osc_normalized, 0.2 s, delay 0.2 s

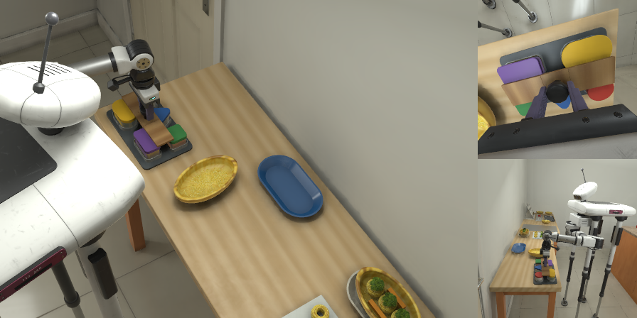R 552 253 92, 1 0 -100, 20 98 0, 38. Base. Camera -113 -763 1418, 45 42 -79, 73 -69 5

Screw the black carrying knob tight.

[0.000, 0.000, 0.000, 0.000, 0.000, -0.031, 0.44, 0.000, 0.000, 0.000]
